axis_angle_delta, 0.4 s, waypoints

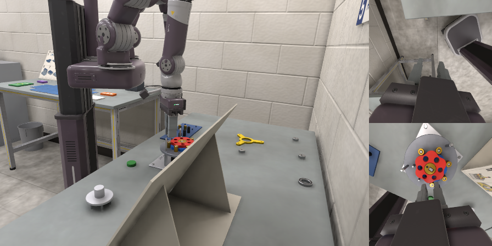R 253 -333 116, 1 0 -100, 27 -96 0, 19. L 288 324 145, -1 0 -100, -70 -72 1, 40. Base. Camera 202 -1127 409, 11 94 -31, 99 -10 4

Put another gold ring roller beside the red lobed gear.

right position: 1.9 7.0 1.5; rotation: -0.10 0.04 -0.99 1.4; gripper: 2.4
left position: 0.0 0.0 0.0
base: 0.0 0.0 0.0
